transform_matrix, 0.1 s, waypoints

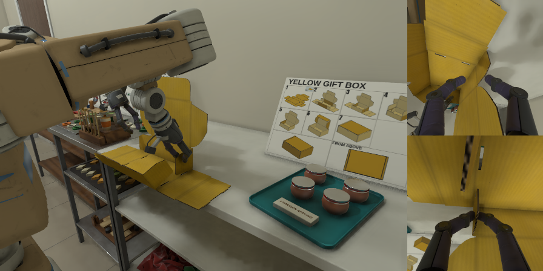R 488 -97 856, 47 3 -88, -5 100 0, 0, tips 0 -6 145, 0 7 145. L 502 172 902, 17 -43 -89, 90 43 -4, 36, tips 0 27 146, 0 -26 146. Base. Camera 4 -608 1178, 71 62 -33, 65 -76 -3
right matrix: -0.879 -0.046 0.474 0.488 -0.038 0.999 0.026 -0.097 -0.475 0.005 -0.880 0.856; gripper: 0.000; thumb: 0.000 -0.006 0.145; index: 0.000 0.007 0.145
left matrix: -0.399 0.901 0.170 0.502 0.793 0.432 -0.430 0.172 -0.461 -0.037 -0.887 0.902; gripper: 0.036; thumb: 0.000 0.027 0.146; index: 0.000 -0.026 0.146
base: 0.000 0.000 0.000

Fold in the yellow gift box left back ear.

right matrix: -0.882 -0.047 0.468 0.488 -0.039 0.999 0.026 -0.097 -0.469 0.005 -0.883 0.854; thumb: 0.000 0.021 0.127; index: 0.000 -0.032 0.117
left matrix: -0.201 0.978 0.048 0.520 0.854 0.199 -0.481 0.186 -0.480 -0.055 -0.876 0.898; gripper: 0.034; thumb: 0.000 0.026 0.146; index: 0.000 -0.025 0.146
